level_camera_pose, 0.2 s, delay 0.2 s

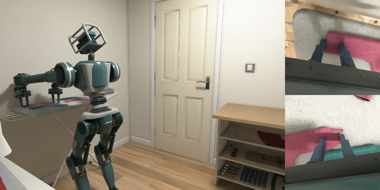R -798 385 1793, -3 100 1, 100 3 -3, 36. L -1023 388 1683, 2 100 3, 58 -4 81, 36. Base. Camera 1286, 0 18 98, 100 0 0
R300596698497600501600503497036 L244597671502600503558496581036 B500500500

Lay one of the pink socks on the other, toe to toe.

R300598698 L244598671
